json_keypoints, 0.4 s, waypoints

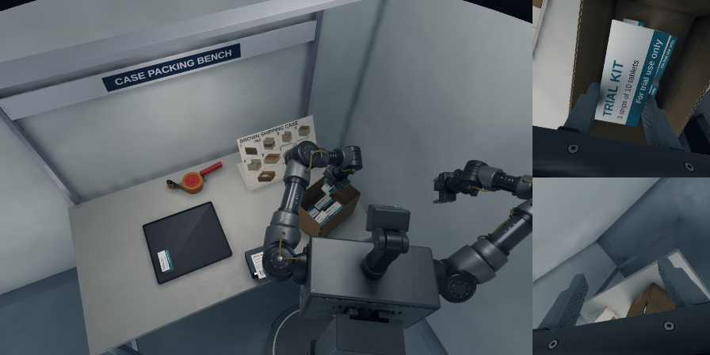R 525 -372 371, 38 0 -93, -93 0 -38, 80. L 576 50 252, 12 13 -98, -67 -73 -17, 46. Base. Camera -330 277 1649, 55 4 -83, 10 -100 2
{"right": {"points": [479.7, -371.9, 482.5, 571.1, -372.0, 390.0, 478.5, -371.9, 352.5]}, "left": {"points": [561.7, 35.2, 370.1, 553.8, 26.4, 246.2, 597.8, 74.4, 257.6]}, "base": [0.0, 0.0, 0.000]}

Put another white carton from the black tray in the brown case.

{"right": {"points": [479.8, -371.3, 482.6, 571.1, -371.5, 390.2, 478.5, -371.5, 352.6]}, "left": {"points": [571.5, 45.5, 247.8, 566.3, 39.6, 124.6, 604.9, 81.7, 134.6]}}
